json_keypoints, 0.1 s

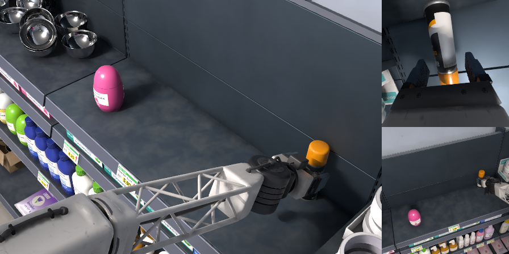R 792 -15 106, 91 0 -42, 0 100 0, 76. Camera 43 -408 956, 51 54 -67, 74 -68 2
{"arm": {"points": [683.2, -15.5, 156.4, 791.9, -63.4, 105.5, 791.9, 32.6, 105.7]}}

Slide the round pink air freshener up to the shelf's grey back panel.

{"arm": {"points": [643.6, -8.4, 173.5, 752.3, -65.3, 122.5, 752.3, 48.7, 122.7]}}
